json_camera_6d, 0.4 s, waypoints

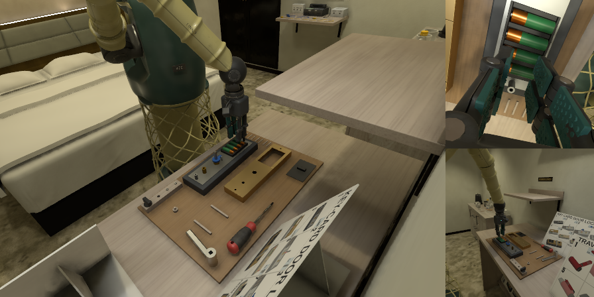R 52 -56 922, 9 79 61, -75 -34 56, 26. Base. Camera 620, -9 -79 -61
{"arm": {"position": [0.052, -0.056, 0.922], "rotation": [-0.650, 0.507, -0.566, -0.755, -0.344, 0.559], "gripper": 0.026}, "base": [0.000, 0.000, 0.000]}

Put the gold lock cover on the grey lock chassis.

{"arm": {"position": [0.067, -0.043, 0.891], "rotation": [-0.650, 0.508, -0.566, -0.755, -0.343, 0.559], "gripper": 0.070}, "base": [0.000, 0.000, 0.000]}
